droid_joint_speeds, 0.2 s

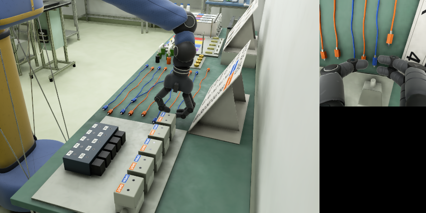R joints 88 14 -129 42 -66 31 125, 983 -267 35, -13 0 -99, 99 -3 -13, 22, tips 0 -23 159, 15 21 160, -15 21 160. Torso joints 847. Camera 1176 -1233 622, -22 84 -49, 97 26 2

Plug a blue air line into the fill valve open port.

[-0.16, -0.22, -0.17, -0.49, -0.09, 0.33, -0.24, 0.86, 0.000, 0.000, 0.000, 0.000, 0.000, 0.000, 0.000, 0.000, 0.000, 0.001]
